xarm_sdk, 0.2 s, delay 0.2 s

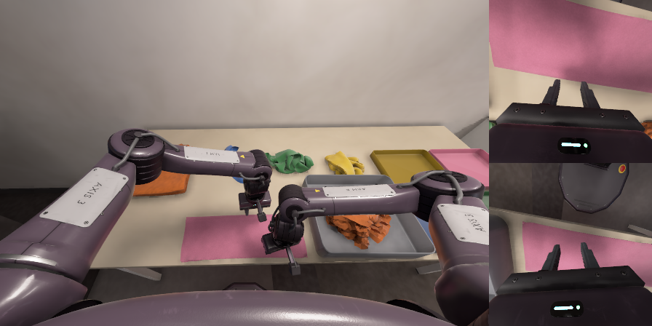R 296 -113 90, 0 0 -100, -28 96 0, 40. L 432 -36 90, -1 0 -100, -12 99 1, 40. Base. Head 0 50. Camera 133 -1 755, 64 0 -77, 0 -100 0
right.set_servo_cartesian([296.0, -112.9, 90.1, 180.0, 0.2, -163.6])
right.set_gripper_position(309)
left.set_servo_cartesian([431.6, -36.0, 89.9, 179.7, -0.3, -172.9])
left.set_gripper_position(309)
base.move(0.0, 0.0, 0.0)
head.move(0.0, 50.1)

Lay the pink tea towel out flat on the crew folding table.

right.set_servo_cartesian([296.2, -96.3, 86.8, 179.9, 0.0, -177.7])
left.set_servo_cartesian([446.4, -87.3, 85.3, 179.8, -0.1, -179.0])
